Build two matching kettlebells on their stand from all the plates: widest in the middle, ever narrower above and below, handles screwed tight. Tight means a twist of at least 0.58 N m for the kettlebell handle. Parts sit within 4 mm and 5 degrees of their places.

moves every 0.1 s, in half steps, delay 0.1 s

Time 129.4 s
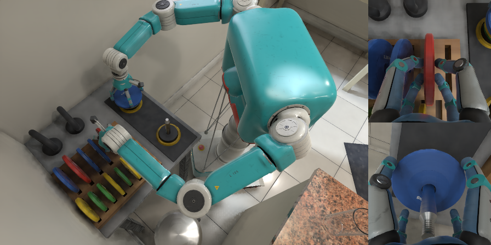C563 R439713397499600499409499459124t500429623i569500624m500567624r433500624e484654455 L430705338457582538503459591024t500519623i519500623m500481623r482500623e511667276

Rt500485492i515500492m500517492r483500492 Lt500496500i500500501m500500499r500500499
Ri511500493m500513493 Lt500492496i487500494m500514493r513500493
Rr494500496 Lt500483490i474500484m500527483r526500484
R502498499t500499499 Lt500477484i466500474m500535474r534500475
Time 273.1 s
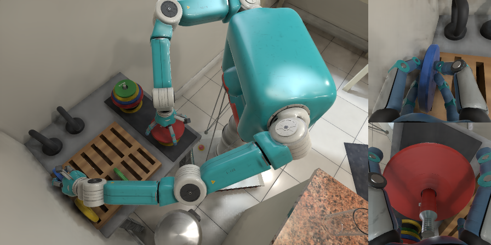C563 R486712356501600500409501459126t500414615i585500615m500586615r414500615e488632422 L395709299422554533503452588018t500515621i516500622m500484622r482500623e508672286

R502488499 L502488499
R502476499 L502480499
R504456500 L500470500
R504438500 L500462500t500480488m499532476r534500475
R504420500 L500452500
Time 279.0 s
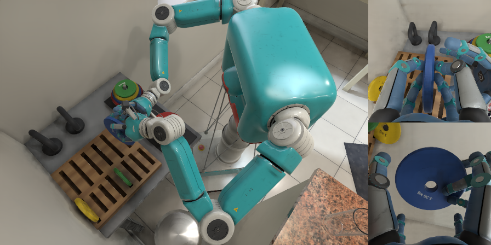C563 R451676337448488416485404523126t500422620i578500620m500578620r422500620e484656450 L451666332422554532503452588017t500515622i515500622m500484622r484500622e525674261

R489492476e500494475 Li472499481m497531478r533499473
R495494487 Li472499481m497531478
R500494496 Lt499480487i472499481m497531477r533499472
Lt499480487i472499481m497531477r533499472
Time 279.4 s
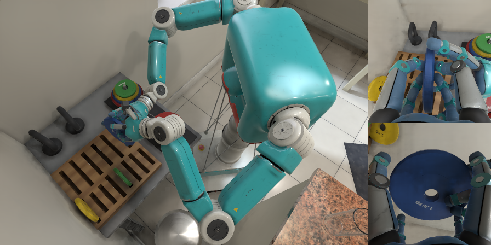C563 R448676333448488416485404523126t500422620i578500620m500578620r422500620e485656445 L451666332422554532503452588017t500515622i515500622m500484622r484500622e525674261

Lt499480487i472499481m497531478r533499472
Lt499480487i472499481m497531478r533499472
Lt499480487i472499481m497531477r533499472
Lt499480487i472499481m497531477r533499472
Rt500507503i495500503m500495503r505500503 Lt499480487i472499481m497531478r533499472
Lt499480487i472499481m497531478r533499472
Ri494500502m500495502r506500502 Lt499480487i472499481m497531478r533499472
Rt500501501i494500501m500494501r506500501 Li472499482m497531478r533499472
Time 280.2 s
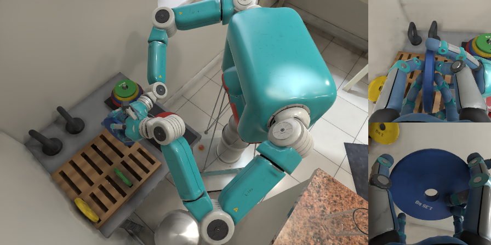C563 R448676333448488416485404523126t500427622i575500622m500575622r425500622e485656445 L451666332422554532503452588017t500515622i515500622m500484622r484500622e525674261

Ri499500500 Li472499482m497531478r533499472
Rt500501500i502500500m500495500r505500500 Li472499482m497531478r533499472
R503496501t500503500m500495500r505500500 Lt499480487i472499481m497531477
Rt500504500m500499500r505500500 Lt499480487i472499481m497531477
Rt500499500i501500499m500501500r505500500 Lt499480487i472499481m497531477
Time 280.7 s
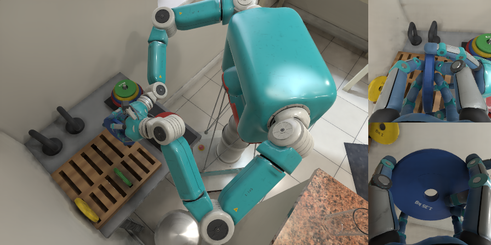C563 R448676333447488416485404523125t500430623i575500622m500568623r434500623e485656445 L451666332422554532503452588017t500515622i515500622m500484622r484500622e525674261

Rt500505502i492500503m500491502r507500502 Lt499480487i472499481m497531477r534499471
Rt500517504i474500507m500472504r523500503 Lt499480487i472499481m497531477r534499471
Rt500529504i457500506m500457501r540500500 Lt499480487i472499481m497531477r534499471
Rt500533503i452500504m500452498r546500497 Lt499480487i472499481m497531477r534499471
Rt500532502r546500496 Lt499480487i472499481m496531477r534499471
Lt499480487i473499481m496531477r534499471
Lt499480487i473499481m496531477r534499471
Lt499480487i473499481m496531477r534499471
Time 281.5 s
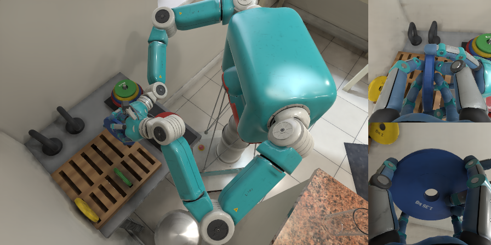C563 R448676333448488416485404523120t500433624i571500623m500566623r437500624e485656445 L451666332422554532503452588017t500515622i515500622m500484622r484500622e525674261

Lt499480487i473499481m496531477r534499471
L503496501t499489494i484499492m498519490r521499487
Lt500499499i498500499m500502499r502500499
Lt500501500i501500500m500499500r499500500
Lt500502500i502500500m500498500r497500500
Lt500502500i502500500
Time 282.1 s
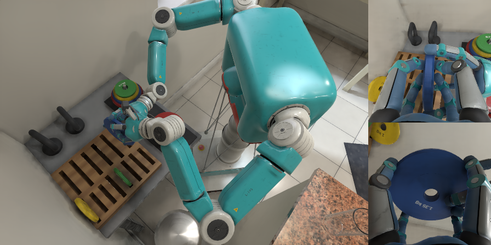C563 R448676333447489416484404523120t500432624i571500623m500566624r437500624e485656445 L451666332422553532503452588021t500516622i516500622m500482623r482500623e526674261

Ri455499503m499454497
Lt500500499
Li500500499
Lm500499500
Ri456499504m499455498r546499496
Ri456499504m499455498r546499496 L507496501
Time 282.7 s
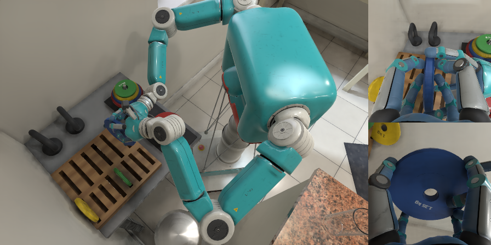C563 R448677333448489416484404522120t500431623i571500623m500565624r437500624e485656445 L451666332422553532503452588024t500519622i519500622m500481622r480500622e525674261

Ri456498504m499455498r546499496 L512490498t500499500
R503490501500500500500i456498504m498455498r546499496 L521484493
Ri456498504m498455498r546498496 L528478489i499500500
Ri456498504m498455498r546498496 L532476487m500501500
